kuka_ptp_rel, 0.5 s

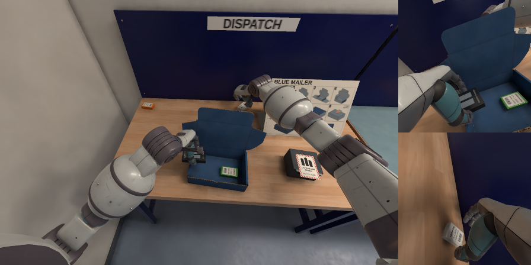R joints 61 28 -55 63 41 -46 -21, 924 -234 58, 32 -34 -88, 74 68 0, 72, tips 21 12 154, 30 104 155, 6 104 154. L joints 19 28 -34 136 15 -91 51, 475 44 125, 0 -23 -97, -100 2 0, 50, tips 21 -22 153, 30 -91 155, 5 -92 154. Torso joints 568. Base. Camera 106 4 694, 65 3 -76, 5 -100 0

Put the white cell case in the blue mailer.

R: PTP_REL {A1 -0.01, A2 -0.06, A3 -0.02, A4 -0.16, A5 0.07, A6 0.07, A7 -0.09}
R: GRIP(71.9)
L: PTP_REL {A1 2.04, A2 -2.23, A3 -3.66, A4 -1.16, A5 -0.06, A6 0.05, A7 -1.32}
L: GRIP(35.2)
